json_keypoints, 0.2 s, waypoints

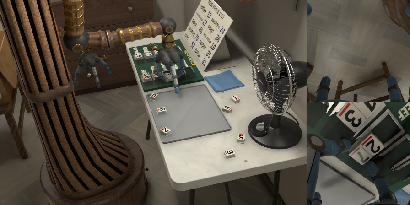R 458 -143 775, 1 4 -100, 97 -25 0, 44, tips 0 -32 178, 140 0 163, 0 32 178, -142 0 160. L 198 419 567, 0 0 -100, 0 -100 0, 195, tips 0 110 179, 110 0 179, 0 -110 179, -110 0 179. Base. Camera -242 -1572 1774, 31 75 -58, 90 -44 -8
{"right": {"points": [456.8, -148.1, 894.9, 426.7, -135.5, 775.0, 489.1, -151.4, 774.9], "thumb": [0.0, -32.1, 178.4], "index": [140.1, -0.2, 162.8], "middle": [0.2, 32.0, 178.3], "ring": [-142.5, -0.4, 159.9]}, "left": {"points": [198.2, 419.4, 686.7, 198.0, 311.7, 566.7, 198.0, 527.1, 566.7], "thumb": [0.0, 109.8, 178.8], "index": [109.8, 0.0, 178.8], "middle": [0.0, -109.8, 178.8], "ring": [-109.8, 0.0, 178.8]}, "base": [0.0, 0.0, 0.000]}

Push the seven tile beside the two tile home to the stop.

{"right": {"points": [453.3, -158.2, 895.5, 422.9, -148.9, 775.4, 485.4, -164.8, 775.6], "thumb": [0.0, -32.2, 178.4], "index": [144.2, -0.2, 158.6], "middle": [0.3, 31.4, 178.3], "ring": [-145.5, -0.4, 157.9]}, "left": {"points": [198.1, 419.2, 686.7, 197.9, 311.6, 566.6, 198.0, 527.0, 566.9]}, "base": [0.0, 0.1, 0.000]}
